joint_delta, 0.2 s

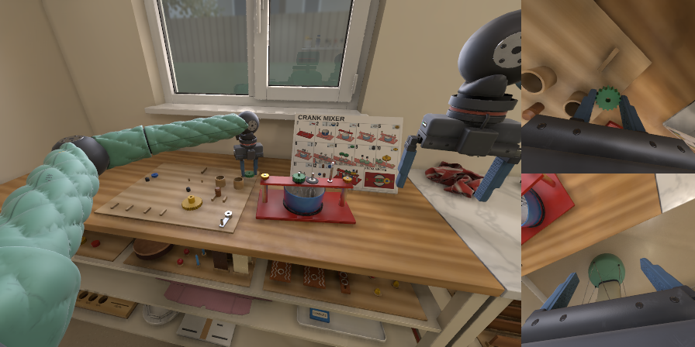R joints 114 49 -85 125 -64 99 -101, 557 -146 261, 0 0 -100, 0 -100 0, 110. L joints 93 53 -90 93 92 -92 -102, 838 363 49, 0 -1 -100, 62 -79 0, 42. Torso joints 501. Base. Camera 147 35 458, 82 33 -48, 37 -93 0

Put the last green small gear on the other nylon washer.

R497501498503496497501500 L507488500518504497594496 T505 B500500500
